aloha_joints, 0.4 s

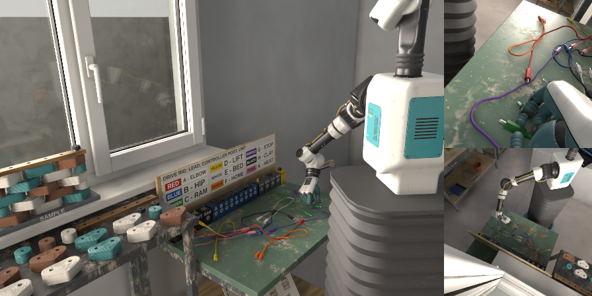R joints -39 66 66 133 -62 -98, 81 -519 20, -24 22 -95, 71 70 -2, 0, tips 17 36 106, 19 56 108, 7 43 65, -9 41 58, -21 41 53. Torso joints 385. Base. Camera 469 944 783, 1 -95 -30, -100 0 -4
[-0.673, 1.144, 1.146, 2.321, -1.086, -1.717, 0.00, 0.017, 0.036, 0.106, 0.019, 0.056, 0.108, 0.007, 0.043, 0.065, -0.009, 0.041, 0.058, -0.021, 0.041, 0.053, 0.385, 0.000, 0.000, 0.000]

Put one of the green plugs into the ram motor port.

[-0.587, 1.268, 1.303, 2.191, -1.224, -1.196, 0.00, 0.021, 0.058, 0.091, 0.024, 0.034, 0.092, 0.007, 0.044, 0.063, -0.010, 0.042, 0.056, -0.021, 0.041, 0.051, 0.385, 0.000, 0.000, 0.000]
